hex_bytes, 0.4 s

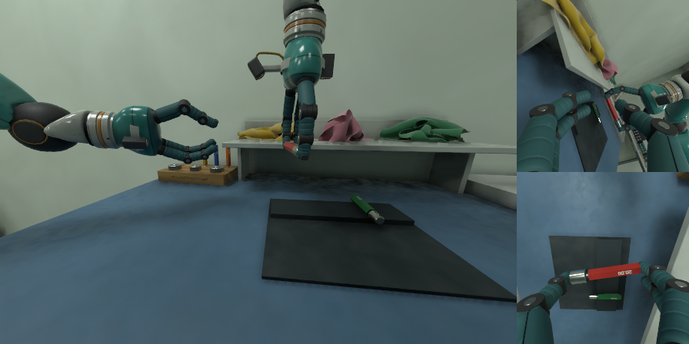R 67 26 296, 0 100 0, 3 0 100, 95, tips 0 -52 147, 12 56 147, -12 64 147. L -98 13 349, 94 6 35, 22 -87 -44, 34, tips 0 26 145, 12 -25 146, -12 -25 146. Base. Head 24 14. Camera 1014, 0 25 97, 100 0 0

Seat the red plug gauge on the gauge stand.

80D7FD7788017FE76D5DE8008008008008008008008008006729058F97446EF50FBB6800800800800800800800800800800800800800800
